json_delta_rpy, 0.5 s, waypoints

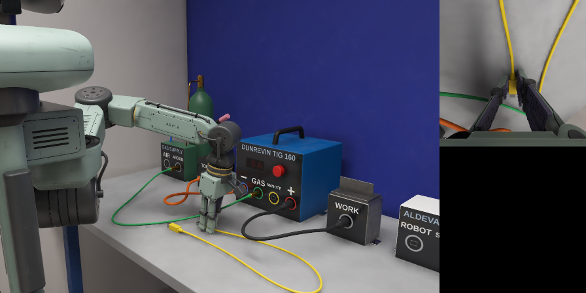R 602 15 22, -3 19 -98, -99 -16 0, 16. Base. Camera -45 -698 450, 67 71 -22, 72 -69 0

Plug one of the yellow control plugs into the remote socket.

{"arm": {"position": {"x": -0.2, "y": 0.0, "z": 16.0}, "rotation": {"roll": 0.2, "pitch": -0.1, "yaw": 0.0}, "grip": 0.05}}
